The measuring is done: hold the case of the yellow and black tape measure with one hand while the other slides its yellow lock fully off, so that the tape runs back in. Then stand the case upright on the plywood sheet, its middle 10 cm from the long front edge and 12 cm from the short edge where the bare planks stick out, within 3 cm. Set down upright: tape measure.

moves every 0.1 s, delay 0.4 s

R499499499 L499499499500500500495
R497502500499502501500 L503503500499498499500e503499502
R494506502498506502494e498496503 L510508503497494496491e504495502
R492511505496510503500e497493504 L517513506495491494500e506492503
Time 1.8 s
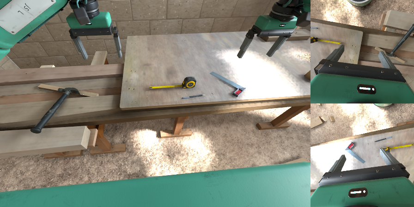C552 R595569360500600499400500492110e644553292 L451565352500600500400500492110e378547309

R490514508494512505494e495494507 L522516508494488492491e506492503
R488516508494513505500e494498509 L525517509493487491500e508497505
R488516508494514505496e494502509 L525518509493487490492e510509508
R488516508494515505500 L526519509493486490500e511515509
R488516509494514506496 L526519510493486491491e513518510
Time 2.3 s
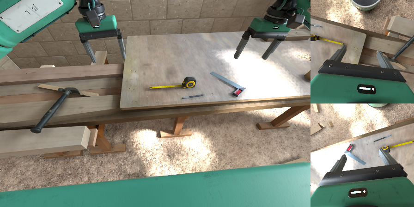C552 R592574362494600493400495505100e643551293 L458570355508599493403507479088e380544310

R488516509494514506500 L525518510493486491500e512520509
R489516509494514505496 L526517510493487490492e513519509
R488516508494514505500 L525518510493487491500
R487516508494514505496 L525518510493486491492
R488516509494514505500 L525517510493486490500
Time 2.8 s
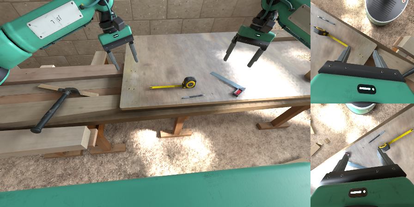C552 R586584368481597485407487533092e640554297 L472581361528595484414518453071e386551315

R488515510494514506496 L526517510493487490491
R488515509494514506500 L526517511493486491500
R488515509494514505496 L526517511493486491492
R487516509494514505500 L525517511493487491500
R487516510494514505497 L525517512493487491493
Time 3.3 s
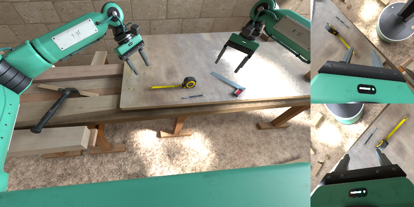C552 R580593373467592480420484558080e637558301 L487591367549585481432523430046e392561318

R488516510494515505500 L525517512493486490500
R488515510494515506500 L525517512493486490500
R488515510494514506500 L525516511493486491500
R488515510494514505500 L525516512493486491500
R488515510494514505500 L525517512493486491500
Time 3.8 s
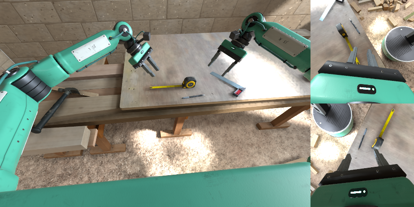C552 R574602379453586480441486579073e634564304 L501601374566573484457520412031e398573319

R488516510494514505500 L524517512493486491500
R488515511494514505500 L524516513494486491500
R488515511494514505500e494508504 L524516513494486491500
R490513510495513505500 L522515511494488491500
R491512508496512504500 L519513509494489492500
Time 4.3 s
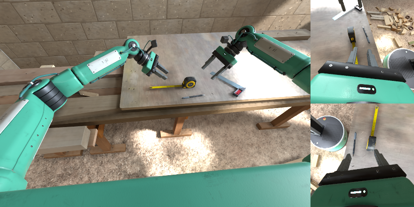C552 R568612386439578485466492594073e632570306 L515611381581559494484512402031e405584319

R493509506497509503500 L514509507496491494500
R495505503498505502500 L509505505498494496500
R497502501499503501500 L504502502499497498500
hold
R499498499 L499499499
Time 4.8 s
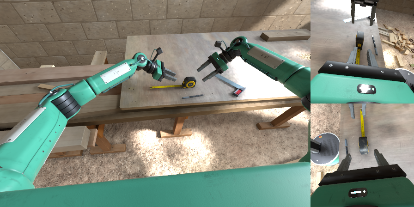C552 R563619391431572492488499599073e630574307 L527619387588547506507501400031e413594318

hold
hold
hold
hold
R498498498 L499497498
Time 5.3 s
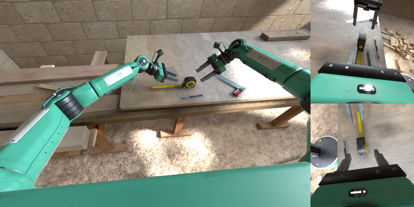C552 R562620392430571494491500600073e630574307 L528620388589545508509500400031e414595318

hold
R499498498
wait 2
R487511498 L503510500
R475524496500500500491 L507520501
R471529496 L510523502
R475526497500501500490 L511518502500501500500
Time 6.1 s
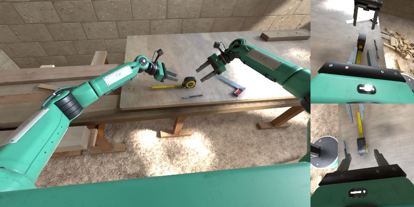C552 R562620391430571494491500600073e630574307 L528619388589545508509500400031e414595318

R480518497 L510512500
R487511497 L508507500500500500500
R493505498
L501500499
hold
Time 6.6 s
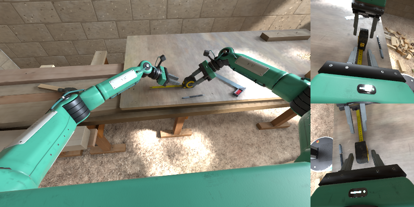C552 R550632390430571494491500600057e626580309 L533629389589545507508500400031e422599317

R499498499500500500460
R499498499500500500460
R499499499500500500460
R500499499500500500490
R500499499500500500490
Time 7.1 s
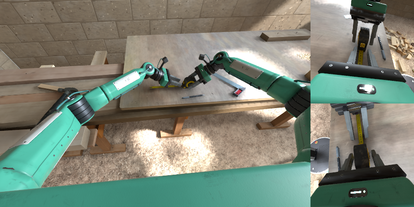C552 R548635390430571494491500600057e625581310 L535631390589545507508500400031e423600317

R500499499500500500490
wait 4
L505500499
L511501499
L511501499
L507501500
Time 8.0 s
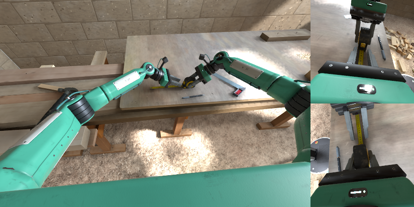C552 R548634390430571494491500600038e625581310 L535631390589545507508500400031e423600317

hold
L500499499
L499498499501500500469
hold
hold
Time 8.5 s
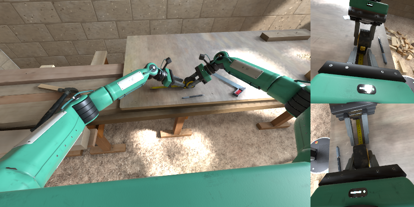C552 R548634390430571494491500600038e625581310 L539632390589545507508500400031e428600318

L499499499
hold
L499496499
L499493499
L499491499
L499491498
hold
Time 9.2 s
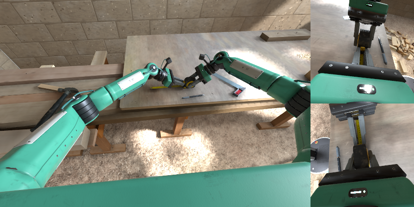C552 R548634390430571494491500600038e625581310 L539631390589545507508500400014e427600318

hold
L499497499500500499500
hold
L499497499500500499517
hold
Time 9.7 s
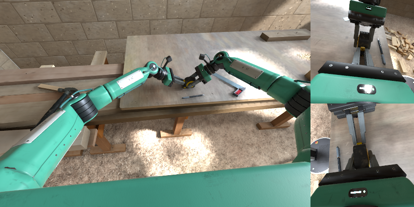C552 R548634390429570494491500600038e625581309 L539629390588546508508500400014e427598318

hold
R499499499
L497499499
L489496498e491497500
R498498499 L479493497
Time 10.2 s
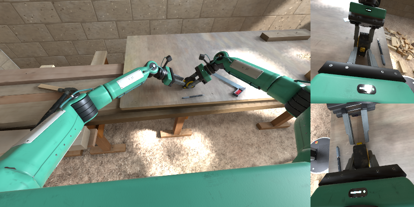C552 R548634390430571494491500600038e625581310 L539629390589545507508500400031e427598318

R493492498 L466490496
R486486496 L457488495
R474483494 L452486494
R464484491 L453486494
R459487490e488496511 L453486495
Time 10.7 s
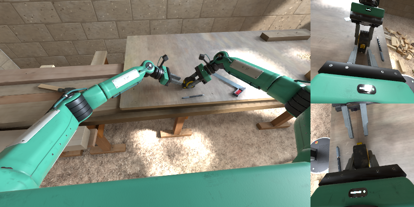C552 R547634390430571494491500600038e625581310 L530626389589545508509500400031e418597317

R458491490e485497513 L453486495
R457493491e483500513 L453486495
R456495490e482501513 L453486495
R457496490e480501514 L453485495
R457496490e479501514 L454484495
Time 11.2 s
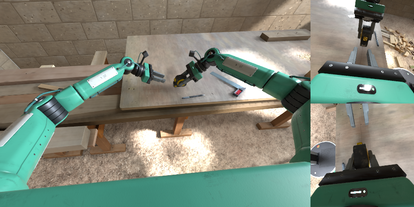C552 R529628386430571494491500600038e621579314 L505619387589545508509500400031e396595311

R457497490e477502514 L454485495
R457499490e476504513 L454486495
R458500490e475502513 L454485495
R458501489500500501500e474502513 L454485495
R458502490 L454485495
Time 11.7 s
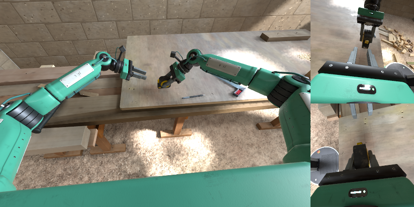C552 R505626381430571494491500600038e611579321 L480612385589545508509500400031e380592303

R459503490 L455486496
R468505492 L462487497
R479506495 L471490497
R491503497 L485494497
hold
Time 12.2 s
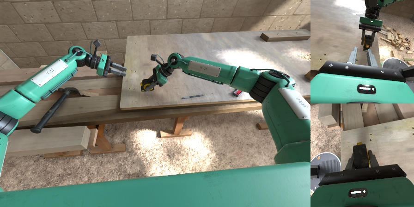C552 R482628377429571493491501600038e597580328 L455604382589545508508501400031e367587294

hold
hold
hold
hold
R501499499 L502499499
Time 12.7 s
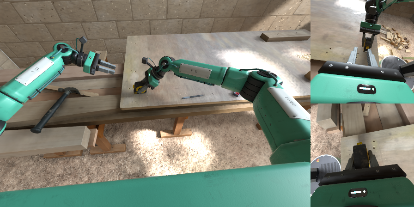C552 R476630376429571494491500600038e593581329 L446601382589545508508500400031e364586291

R502499499
L502499499
hold
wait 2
R502505502
R503511504
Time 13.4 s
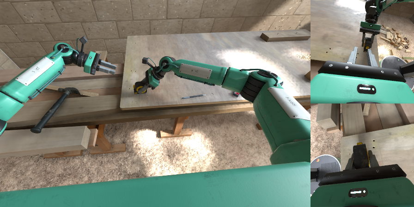C552 R476630376429570494491500600038e593581329 L447602382589545507508500400031e364586292

R503511503
R502506501
R501502499 L501499499
R501500499
hold
hold
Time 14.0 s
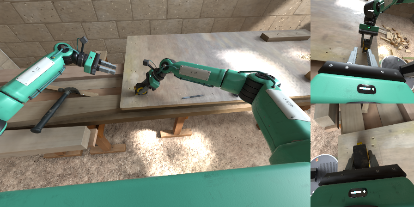C552 R477634377429570493491500600038e592584329 L447602382589545508508500400031e364586291

R501499499500500500522
hold
hold
hold
R505495500
R512487500
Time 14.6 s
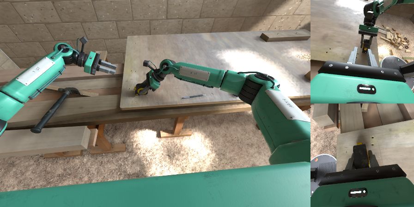C552 R477635377429571494491500600048e592584329 L447602382589545508508500400031e365586292

R519478501500500500506
R525470501
R527465502500500500504
R526463502
R521465501500500500503
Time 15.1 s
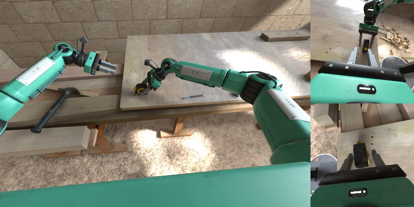C552 R480631377429570494491500600066e597581328 L447602382589545507508500400031e365586292

R516471500
R510480499e506488499
R504491500e500494501
hold
R500500499
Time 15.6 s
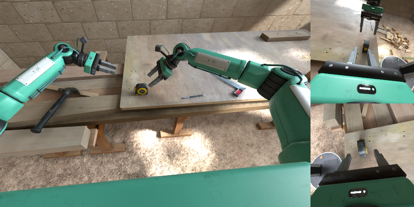C552 R493613378429571494492500600073e606573325 L447602382589545508508500400031e364586292

hold
hold
hold
hold
hold
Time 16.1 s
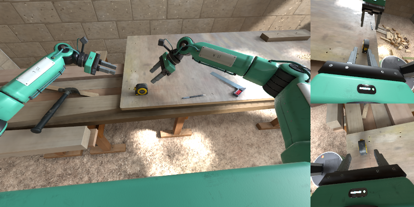C552 R495610379429571494492500600073e607571325 L447602382589545508508500400031e365586292

hold
hold
hold
hold
hold
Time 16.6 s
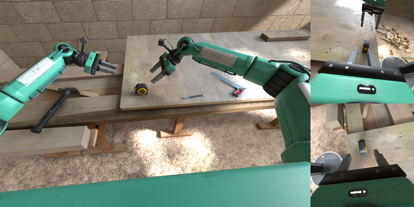C552 R495610379429570494492500600073e607571325 L447602382589545507508500400031e364586292

hold
hold
hold
hold
hold
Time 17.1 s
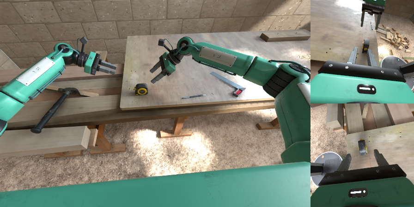C552 R495610379429570494492500600073e607571325 L447602382589545507508500400031e364586292

done
